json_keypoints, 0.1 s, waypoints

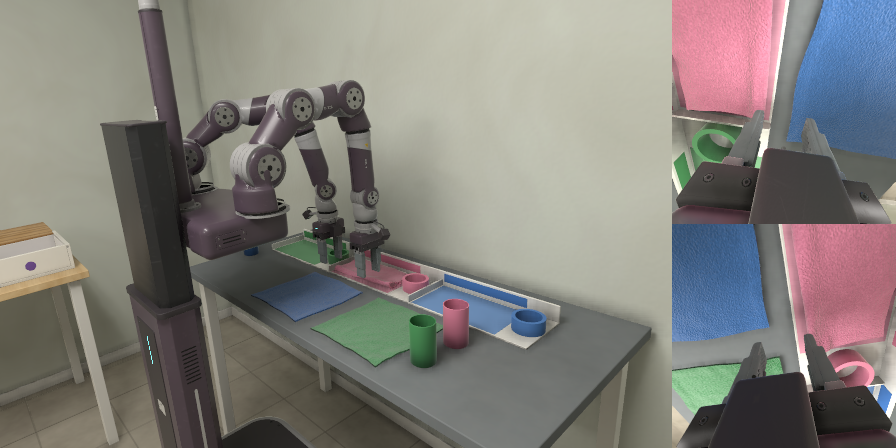R 383 -204 72, 0 0 -100, 100 1 0, 50. L 383 -32 72, 0 0 -100, -100 1 0, 50. Base. Camera -488 -1131 593, 61 74 -28, 76 -65 -7
{"right": {"points": [382.6, -204.5, 192.1, 348.1, -204.6, 72.0, 417.7, -203.9, 72.2]}, "left": {"points": [382.2, -31.4, 192.3, 348.0, -31.2, 72.2, 417.6, -32.2, 72.5]}, "base": [0.0, 0.0, 0.000]}

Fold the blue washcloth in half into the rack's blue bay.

{"right": {"points": [337.4, -188.3, 191.2, 302.3, -189.7, 71.3, 371.9, -189.0, 71.1]}, "left": {"points": [339.6, -14.7, 189.6, 304.8, -14.8, 69.6, 374.5, -15.2, 69.6]}, "base": [0.8, -0.5, 0.000]}
